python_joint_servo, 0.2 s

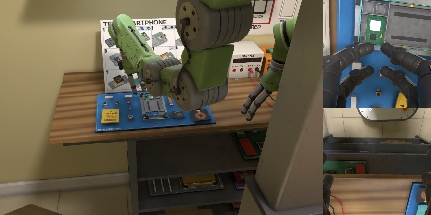R joints -37 -68 78 108 106 164 52, 237 -81 139, 0 0 -100, 0 100 0, 126, tips 18 -74 147, 18 74 147, -18 74 147, -18 -74 147. L joints 18 9 50 46 63 -136 39, 554 294 72, 1 -20 -98, -100 -5 0, 8, tips 18 12 147, 18 -12 146, -18 -12 146, -18 13 147. Torso joints 716. Camera -478 405 691, 81 -16 -56, -18 -98 2
right.servo_j([-0.643, -1.181, 1.353, 1.889, 1.843, 2.865, 0.914])
right.gripper.move(0.126)
right.move_thumb(0.018, -0.074, 0.147)
right.move_index(0.018, 0.074, 0.147)
right.move_middle(-0.018, 0.074, 0.147)
right.move_ring(-0.018, -0.074, 0.147)
left.servo_j([0.306, 0.151, 0.872, 0.795, 1.097, -2.367, 0.684])
left.gripper.move(0.008)
left.move_thumb(0.018, 0.012, 0.147)
left.move_index(0.018, -0.012, 0.146)
left.move_middle(-0.018, -0.012, 0.146)
left.move_ring(-0.018, 0.013, 0.147)
torso.move(0.716)

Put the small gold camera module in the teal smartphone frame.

left.servo_j([0.397, 0.193, 0.836, 0.778, 1.049, -2.342, 0.635])
left.gripper.move(0.000)
left.move_thumb(0.018, 0.011, 0.147)
left.move_index(0.018, -0.011, 0.146)
left.move_middle(-0.018, -0.012, 0.147)
left.move_ring(-0.018, 0.012, 0.147)
